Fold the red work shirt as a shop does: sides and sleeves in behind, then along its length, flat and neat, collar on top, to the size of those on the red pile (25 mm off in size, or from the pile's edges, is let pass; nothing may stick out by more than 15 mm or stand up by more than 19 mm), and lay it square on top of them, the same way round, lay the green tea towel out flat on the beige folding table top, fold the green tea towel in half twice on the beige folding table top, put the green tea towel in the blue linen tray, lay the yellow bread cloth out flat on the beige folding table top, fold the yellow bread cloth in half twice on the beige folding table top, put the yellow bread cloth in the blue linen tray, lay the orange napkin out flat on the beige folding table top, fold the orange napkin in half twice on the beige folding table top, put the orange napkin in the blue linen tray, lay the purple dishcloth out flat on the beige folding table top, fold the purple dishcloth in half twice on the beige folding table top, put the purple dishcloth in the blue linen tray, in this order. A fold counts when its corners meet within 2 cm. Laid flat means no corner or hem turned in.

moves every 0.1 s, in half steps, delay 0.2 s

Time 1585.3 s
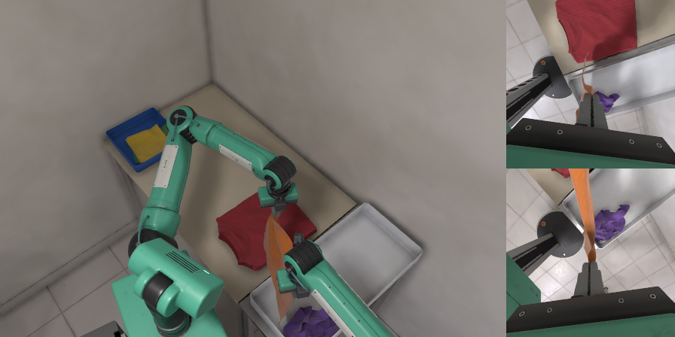C552 R527778359500600500598500518001e580733283 L516778424500600500598500518002e443737480

B497533526
B495545535
B494554542
B493561548
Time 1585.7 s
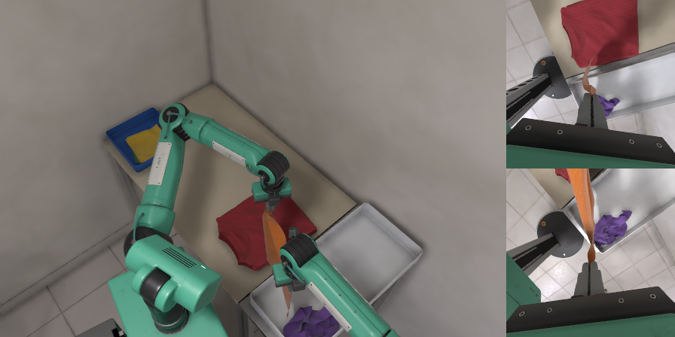C552 R523778367499600501598500522001e577733295 L509778431499600501598500522002e433736486

R495498497 B492563550
B492563549
B493558546
B494551541
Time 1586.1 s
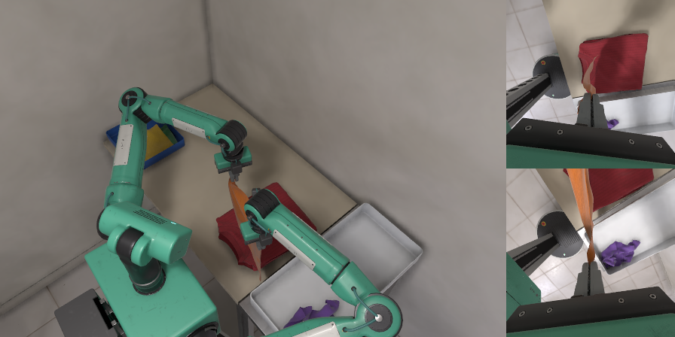C552 R497778403500600500593500537001e561733343 L473778465500600500593500536002e386737507

B495541532
R505500491502500500500 B497529523
B499515512
R507498491 B502508506
